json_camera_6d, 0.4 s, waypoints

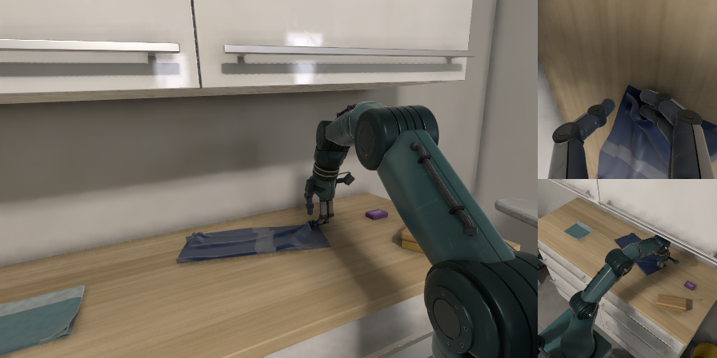R 119 95 781, -10 84 54, 42 53 -74, 27, tips 0 -21 122, 10 20 123, -10 20 123. Camera 317, -5 -97 -24
{"arm": {"position": [0.119, 0.095, 0.781], "rotation": [0.899, -0.153, 0.410, 0.425, 0.528, -0.736], "gripper": 0.027, "thumb": [0.000, -0.021, 0.122], "index": [0.010, 0.020, 0.123], "middle": [-0.010, 0.020, 0.123]}}

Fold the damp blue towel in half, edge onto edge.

{"arm": {"position": [0.127, 0.079, 0.778], "rotation": [0.899, -0.153, 0.410, 0.425, 0.527, -0.736], "gripper": 0.027, "thumb": [0.000, -0.021, 0.122], "index": [0.010, 0.020, 0.123], "middle": [-0.010, 0.020, 0.123]}}
